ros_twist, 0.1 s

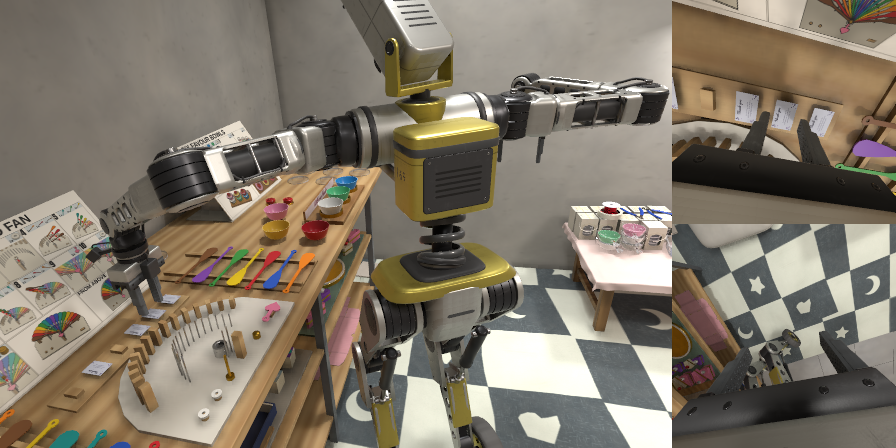R 266 -420 167, 0 0 -100, -60 -80 0, 95. L 80 639 44, 0 0 -100, 87 -49 0, 40. Base. Camera -752 359 552, 89 -18 -43, -24 -97 -9

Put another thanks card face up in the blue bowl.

right_twist: {linear: {x: 0.000, y: 0.000, z: 0.000}, angular: {x: 0.00, y: 0.00, z: 0.00}}
right_gripper: {position: 0.095}
left_twist: {linear: {x: -0.004, y: 0.001, z: -0.047}, angular: {x: 0.00, y: 0.00, z: 0.00}}
left_gripper: {position: 0.040}
cmd_vel: {linear: {x: 0.000, y: 0.000}, angular: {z: 0.00}}
